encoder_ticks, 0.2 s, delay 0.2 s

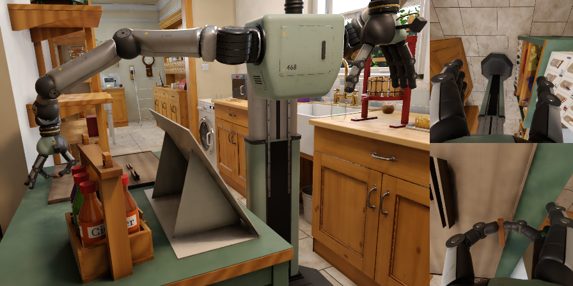R joints 73 117 -121 55 -53 32 103, -53 -834 892, 1 0 -100, 38 -92 0, 6, tips 0 -13 128, 23 83 143, 0 10 130, -23 87 141. L joints 128 3 -105 90 -77 37 -94, 484 -42 1175, 0 0 -100, 0 -100 0, 126, tips 0 76 145, 23 -74 147, 0 -74 147, -23 -74 147. Torso joints 780. Base. Camera 1075 -607 1227, -93 27 -23, 29 96 -5
2880,3383,674,2670,1442,2408,3223,6,0,-13,128,23,83,143,0,10,130,-23,87,141,3499,2087,849,3072,1170,2475,975,126,0,76,145,23,-74,147,0,-74,147,-23,-74,147,780,0,0,2048

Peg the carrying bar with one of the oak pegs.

2816,3389,736,2724,1445,2401,3144,0,0,-11,127,23,83,142,0,6,128,-23,91,138,3499,2087,849,3072,1170,2474,975,126,0,76,145,23,-74,147,0,-74,147,-23,-74,147,780,0,0,2048
